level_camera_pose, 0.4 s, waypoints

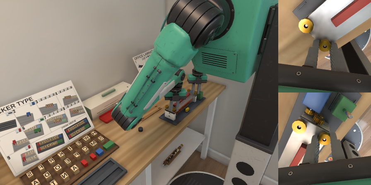R 337 605 1055, 0 100 0, 100 0 -2, 21. L 169 603 869, 0 100 0, 100 0 -1, 21. Base. Camera 694, -2 49 87, 100 5 0
R584651514500600500600500498021 L542651467500600500600500499021 B500500500

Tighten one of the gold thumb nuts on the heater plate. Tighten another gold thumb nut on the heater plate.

R585651514500600500561500420019 L542651468500600500560500420019
